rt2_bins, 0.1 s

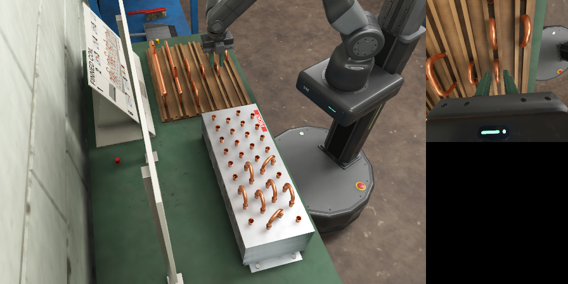R 389 -337 44, 0 0 -100, -93 36 0, 26. Base. Camera 1034 532 926, -37 -50 -78, -81 58 1

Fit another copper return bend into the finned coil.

0 128 128 128 128 128 128 255 128 128 128
